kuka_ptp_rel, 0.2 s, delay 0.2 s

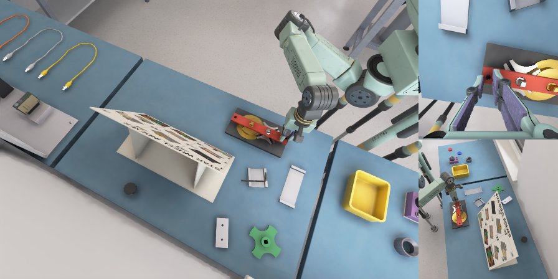R joints 38 104 -67 128 -65 99 21, 521 169 60, 0 0 -100, 96 -27 0, 17. Torso joints 568. Base. Camera 823 507 776, -1 -40 -92, -100 -2 2

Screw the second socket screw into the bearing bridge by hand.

PTP_REL {A1 -0.08, A2 0.21, A3 -0.17, A4 -0.27, A5 -0.09, A6 -0.19, A7 -18.55}
